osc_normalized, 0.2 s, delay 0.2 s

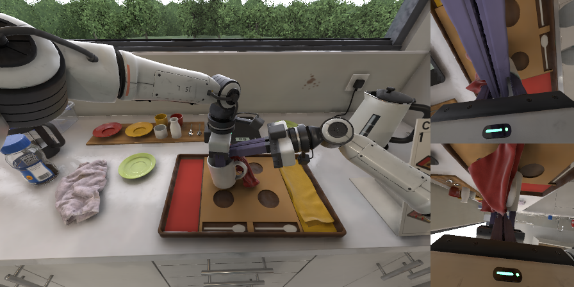R 508 -56 150, 20 91 -35, -98 22 0, 2. L 509 -42 64, 0 -1 -100, -98 21 0, 36. Base. Head -3 39. Camera 156 -5 466, 78 -4 -63, -5 -100 0

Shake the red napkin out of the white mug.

[0.001, 0.003, 0.002, 0.000, 0.000, 0.000, 0.99, 0.002, -0.004, -0.003, 0.000, 0.000, 0.000, -0.09, 0.000, 0.000, 0.000, 0.000, 0.000]
